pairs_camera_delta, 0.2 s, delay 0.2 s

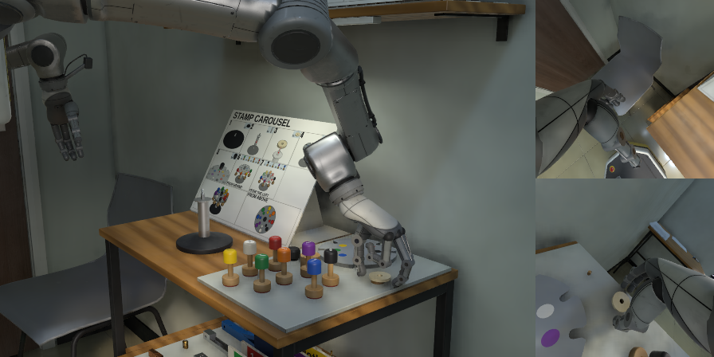R 207 174 1087, 1 98 22, 78 13 -61, 57, tips 13 15 134, 25 87 135, 6 88 135, -11 43 71. L -465 -81 1453, 38 91 -14, 36 -29 -89, 104, tips 9 10 133, 25 -112 135, 6 -113 135, -11 -113 131. Base. Camera 1238, -1 -98 -22

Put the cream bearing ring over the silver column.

R: position x=+0 y=+2 z=+1 rotation rx=+0.1 ry=+0.0 rz=-0.2 grip=-8 thumb thumb_x=+1 thumb_y=+5 thumb_z=+1 index index_x=+0 index_y=-5 index_z=+0 middle middle_x=+0 middle_y=-6 middle_z=+0 ring ring_x=+0 ring_y=+0 ring_z=+0 | L: position x=+0 y=+0 z=+0 ring ring_x=+0 ring_y=+0 ring_z=+0 | base forward=+0 left=+0 turn_left=+0.0
